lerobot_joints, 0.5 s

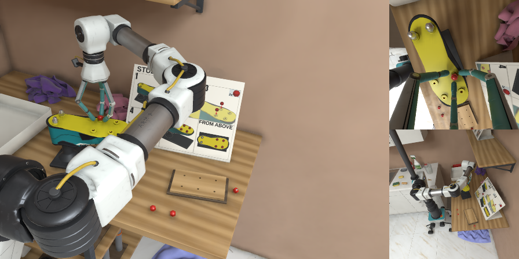R joints 103 16 -91 76 -82 94 -76, 564 48 185, 0 0 -100, 72 -69 0, 29, tips 0 -21 199, 18 10 199, -18 10 200. Torso joints 305. Camera -238 -471 840, 78 19 -60, 29 -95 8
{"j1.pos": 103.1, "j2.pos": 15.8, "j3.pos": -90.7, "j4.pos": 76.3, "j5.pos": -82.2, "j6.pos": 93.8, "j7.pos": -75.8, "grip.pos": 16, "thumb_x.pos": 0.0, "thumb_y.pos": -20.8, "thumb_z.pos": 199.1, "index_x.pos": 18.2, "index_y.pos": 10.0, "index_z.pos": 199.3, "middle_x.pos": -18.1, "middle_y.pos": 10.1, "middle_z.pos": 199.9, "t1.pos": 304.5}

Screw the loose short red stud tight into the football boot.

{"j1.pos": 101.7, "j2.pos": 15.7, "j3.pos": -88.6, "j4.pos": 76.2, "j5.pos": -83.8, "j6.pos": 95.1, "j7.pos": -153.6, "grip.pos": 10, "thumb_x.pos": 0.0, "thumb_y.pos": -16.2, "thumb_z.pos": 199.0, "index_x.pos": 14.2, "index_y.pos": 8.0, "index_z.pos": 199.3, "middle_x.pos": -13.1, "middle_y.pos": 7.1, "middle_z.pos": 198.9, "t1.pos": 304.7}
